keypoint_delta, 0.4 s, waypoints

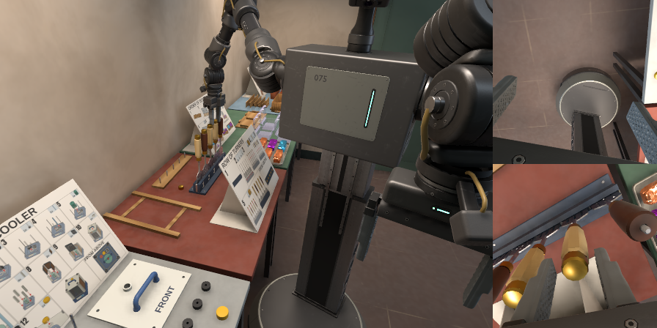R -133 481 1329, 0 100 0, 52 0 85, 39. L 215 282 260, 0 100 0, -83 0 56, 110. Camera 747, 2 47 88, 100 -3 0

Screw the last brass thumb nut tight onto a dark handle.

R495478499502500500499500502 L500500500
